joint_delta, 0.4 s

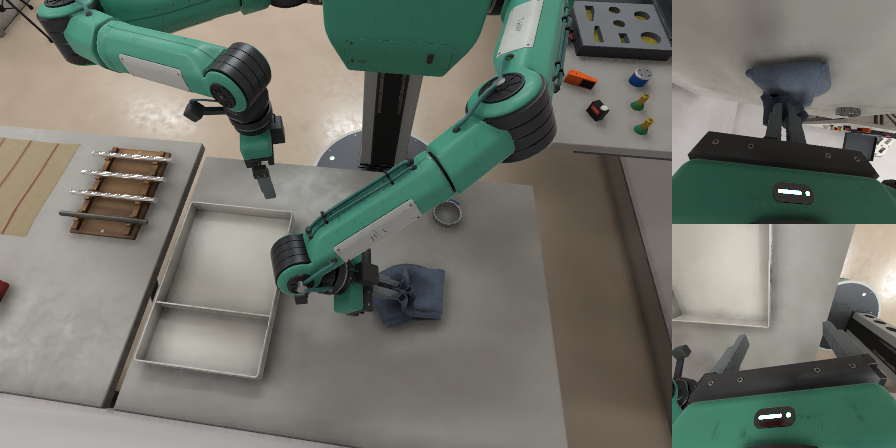R joints 93 54 -83 125 -83 96 -35, 462 -222 942, 0 1 -100, -96 -27 0, 110. L joints 96 -10 -123 54 96 -114 -26, 643 40 856, -11 77 -63, -99 -14 1, 7. Torso joints 530. Base. Camera 864 -13 1514, -46 -10 -88, -15 99 -3

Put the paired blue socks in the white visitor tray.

L498495508491504514502538 B500500500
